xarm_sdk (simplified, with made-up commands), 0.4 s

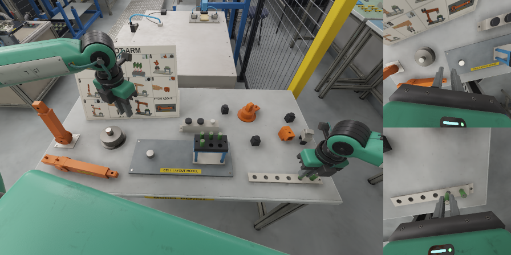R 475 -269 54, 1 0 -100, 26 -97 0, 13. L 448 347 193, 0 0 -100, -18 -98 0, 20. Base. Head 17 52. Camera 126 22 623, 59 18 -79, 29 -96 0
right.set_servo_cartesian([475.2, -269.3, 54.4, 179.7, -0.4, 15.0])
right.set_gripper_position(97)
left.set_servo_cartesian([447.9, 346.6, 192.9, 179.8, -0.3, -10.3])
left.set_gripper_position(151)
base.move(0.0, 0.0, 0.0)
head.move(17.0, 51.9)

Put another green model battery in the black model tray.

right.set_servo_cartesian([475.2, -204.8, 101.6, 180.5, 0.0, 14.9])
right.set_gripper_position(0)
left.set_servo_cartesian([448.1, 346.9, 192.7, 179.8, -0.3, -10.3])
head.move(16.9, 51.9)
